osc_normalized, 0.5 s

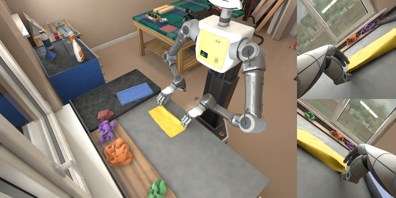R 440 -126 32, 46 1 -89, 89 1 46, 34, tips 14 25 134, 25 76 136, 6 74 135, -11 74 131. L 439 131 32, 47 0 -88, -88 -1 -47, 34, tips 14 -25 134, 25 -76 135, 7 -75 135, -11 -76 131. Base. Camera 1025 611 1061, -37 -59 -72, -81 58 -7

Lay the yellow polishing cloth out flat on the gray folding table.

[-0.103, -0.167, 0.272, -0.010, 0.206, 0.001, 0.29, 0.000, 0.000, 0.000, 0.000, 0.000, 0.000, -0.003, -0.003, 0.006, 0.000, 0.000, 0.000, -0.111, 0.174, 0.277, -0.005, 0.206, -0.001, 0.32, -0.002, -0.008, 0.003, 0.000, 0.000, 0.000, 0.000, 0.000, 0.000, 0.000, 0.000, 0.000, 0.000, 0.000, 0.000]
